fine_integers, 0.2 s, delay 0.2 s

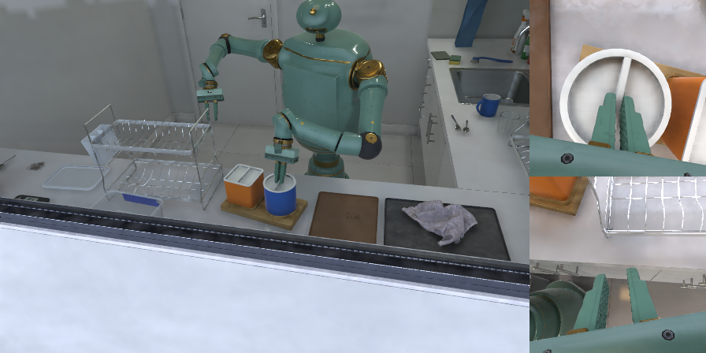R 406 -312 215, 41 41 -81, 71 -70 0, 22. L 501 171 155, 32 11 -94, 31 -95 -1, 7. Base. Camera 1330 998 994, -55 -60 -57, -70 71 -7
40595,-31193,21538,-25699,-10747,-8206,2178,50103,17104,15511,-29992,-4737,-5228,677,0,0,0

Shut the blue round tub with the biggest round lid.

40564,-31201,21536,-25699,-10748,-8212,2178,50049,17104,15079,-29986,-4737,-5250,0,-2,0,-1
